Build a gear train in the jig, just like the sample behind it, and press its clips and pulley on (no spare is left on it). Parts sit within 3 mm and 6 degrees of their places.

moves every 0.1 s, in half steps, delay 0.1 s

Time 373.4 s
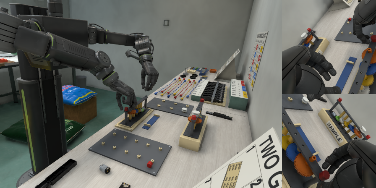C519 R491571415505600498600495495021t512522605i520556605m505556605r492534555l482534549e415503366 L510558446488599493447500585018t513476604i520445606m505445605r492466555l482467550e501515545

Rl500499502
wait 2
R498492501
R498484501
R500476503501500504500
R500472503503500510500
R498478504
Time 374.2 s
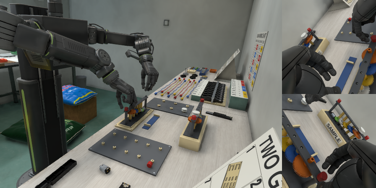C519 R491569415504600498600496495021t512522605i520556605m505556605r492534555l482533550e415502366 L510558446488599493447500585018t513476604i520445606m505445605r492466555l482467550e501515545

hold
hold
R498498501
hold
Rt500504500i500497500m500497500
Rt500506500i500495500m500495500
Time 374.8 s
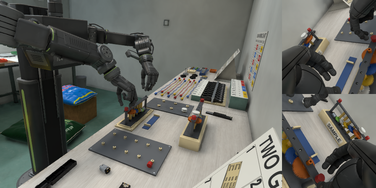C519 R491567416500600499600500495021t512522605i520556605m505556605r492534555l482533550e415499367 L510558446488599493447500585018t513476604i520445606m505445605r492466555l482467550e501515545

Rt500506500i500494500m500495500
Rt500506500i500494500m500495500
Rt500506500i500494500m500495500
Rt500506500i500494500m500495500
Rt500506500i500494500m500495500
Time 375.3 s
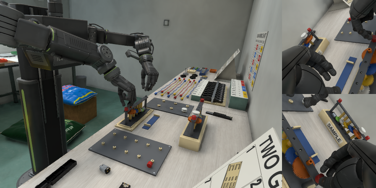C519 R491567416500600499600500495004t512531605i520547606m505548605r492534555l482533550e415500367 L510558446488599493447500585018t513476604i520445606m505445605r492466555l482467550e501515545

Ri500495500m500495500
Rt501505499m500498499
Rt501508497i499495498m500496498r500500499l500500499
Rt501509497m500496498r500500498
Rt501510496i498495498m499495498r500500497l500500498
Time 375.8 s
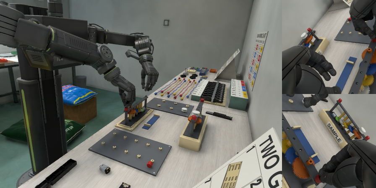C519 R491567416500600499600500495000t512536605i520541605m506544605r492534555l482533549e415500367 L510558446488599493447500585018t513476604i520445606m505445605r492466555l482467550e501515545

Rt502511496m499495498l500500498
Rt502510497i499497499r500500498
Rt502510496r500500498l501500498
Rt502509497m500496498
Rt502508497i499498499m500497499r499501499l500501499
Rt502509497i499497499m500496498l500501499
hold
Rt502508497m500496498
Rt502509497
R498506501t502511496i498495498m499495498
R500512500t502512496
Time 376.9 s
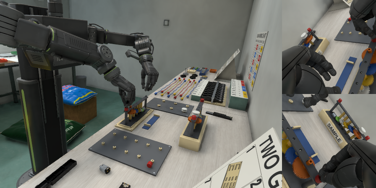C519 R491567416500600499600500495000t512537604i520541605m505543605r491534550l482534546e415500367 L510558446488599493447500585018t513476604i520445606m505445605r492466555l482467550e501515545

R500518500t502512495m499495497
R500520500m500495497r500501499
R499522498t502513494i499494497m500494497
R499522498t503517493i498492497m500493497l500500499
R499522498t503520491i497490496m500491495r500500499
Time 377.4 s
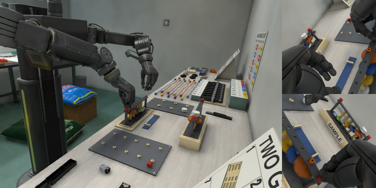C519 R491568416500600499600500495000t512538604i520541605m505542605r491535550l482534546e416501367 L509558446489599493447500585018t513476604i520445606m505445605r492466555l482467550e501515545

R499524498t504521490r500501498l500501498
Rt502512495i499494497m499495497
Rt502509497i500496499m498497499r501500500l501500500
Rt502510496i499496498m498496498r500499501
Rt502511496m499495498
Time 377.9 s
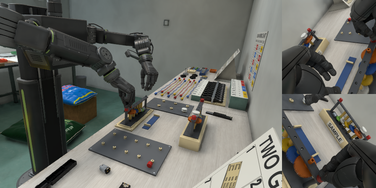C519 R490568416501600499600499495000t512538604i520540605m505543605r492536548l482535544e416501367 L509558446489599493447500585018t513476604i520445606m505445605r492466555l482467550e501515545

Rt502512495i498496498m499494497
R500524497t503514494i498495498m500493497
Rm500493497
Rt503515494i499495498
Rt503514495m499494497
hold
Rt503511496i499497499m500495498
Rt502508497i499498499m500496498
Rr500500501l500500501
hold
Rt502509496
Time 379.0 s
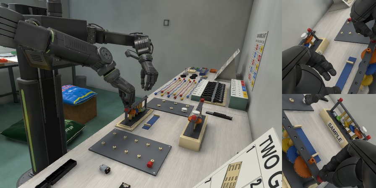C519 R491568416501600499600499495000t511538604i520539604m505542605r492535550l482534545e416501367 L509558446489599493447500585018t513476604i520445606m505445605r492466555l482467550e501515545

Rt502510496i499497499m500495498
Rt503512495i499496498m500494497
Rt503516494i498495498m499493497r500500499
R502502499t502514495i498495498m499494497l500500499
R502506499t503516493i497494497m499492496
R502512499t502509496i499497498m500495498
R499510498
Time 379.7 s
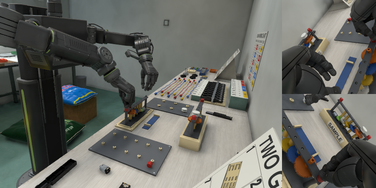C519 R491568416500600499600500495000t512539604i519540605m505542605r492535549l482534545e416501367 L510558446488599493447500585018t513476604i520445606m505445605r492466555l482467550e501515545

R497504500t503515494i499494498m499493497
R499498498t504521490i497492496m499491494
R499492498t503519491m500491495r500501499l500500499
R500488500t503514494i498495498m501494497
R498484501t504517491i498492496m501492495
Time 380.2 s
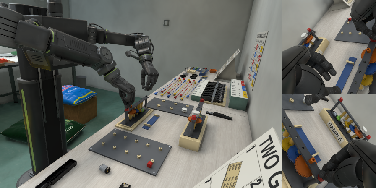C519 R491568416500600499600500495000t511541603i519539604m503541604r492535549l482534544e415501367 L510558446488599493447500585018t513476604i520445606m505445605r492466555l482467550e501515545

R496484501t502511494i499495498m499495497r500500501l500500501
Rt501496499i501508501m500505499r500498503
Rt501483502i501514501m501513501r500497504l501499505
Rt500480502i501512500m501514501r500499505l500499503
Ri501511500r500500504
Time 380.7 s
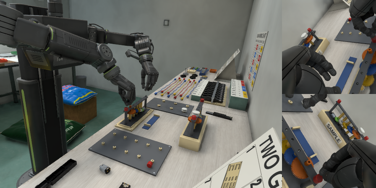C519 R490566416500600499600500495000t512539602i520545605m505546604r492534551l482534546e415499367 L510558446488599493447500585018t513476604i520445606m505445605r492466555l482467550e501515545

Ri500506500l500500501
hold
R498500501r500500501l500500501
Rl500500501
Rl500500501
Rl501500501
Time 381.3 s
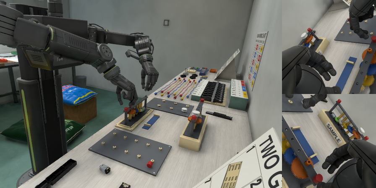C519 R491566416500600499600500495022t512522604i520556605m505557605r492534555l482533549e415499367 L510558446488599493447500585018t513476604i520445606m505445605r492466555l482467550e501515545

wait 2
R498508501
R501516502
R501522502
R501524502
R498520501
R498516501
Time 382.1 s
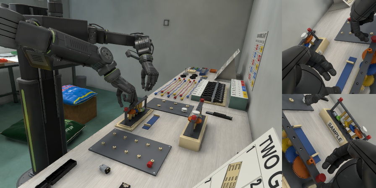C519 R491569416500600499600500495022t512522604i520556605m505557605r492534556l482533549e416501367 L510558446488599493447500585018t513476604i520445606m505445605r492466555l482467550e501515545

hold
R498504501
hold
Rt500502500i500498500m500498500
Rt500504500i500495500m500495500
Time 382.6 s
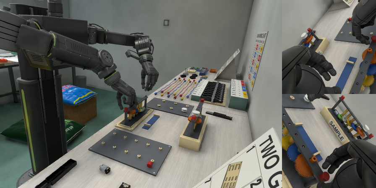C519 R491571416500600499600500495022t512522604i520556605m505557605r492534556l482533549e416502367 L510558446488599493447500585018t513476604i520445606m505445605r492466555l482467550e501515545

hold
Rt500504500i500495500m500495500
Rt500503500i500495500m500495500
Rt500503500i500495500m500495500
Rt500499500i500495500m500499500
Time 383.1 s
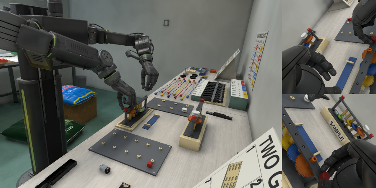C519 R491571416500600499600500495011t512526604i520549605m506550606r492534556l482533549e416502367 L510558446488599493447500585018t513476604i520445606m505445605r492466555l482467550e501515545

Rt500501500i500499500m500499500
Rt501506498i499498498m500497498r500500499
Rt501508498r500500497l500500498
Rt501506498i499498499
Rt500505499m499497499l500500498
Ri500497500r500500498l500500498
